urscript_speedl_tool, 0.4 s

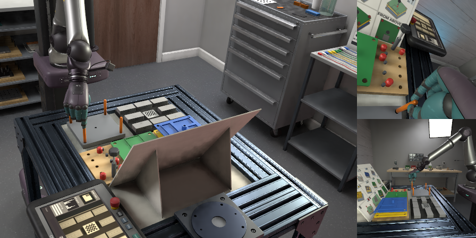R -250 699 1032, 3 100 -4, 10 -5 -99, 0, tips 16 37 124, 16 56 125, 7 45 62, -10 43 56, -22 42 51. Base. Camera 1643, 5 53 84, 100 -9 0

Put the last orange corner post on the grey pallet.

speedl(in_tool([-0.001, -0.001, 0.007, 0.00, 0.00, 0.00]), a=5)
rq_move(255)
set_thumb([0.000, 0.000, 0.000])
set_index([0.000, 0.000, 0.000])
set_middle([0.000, 0.000, 0.000])
set_ring([0.000, 0.000, 0.000])
set_little([0.000, 0.000, 0.000])
set_base([0.000, 0.000, 0.000])
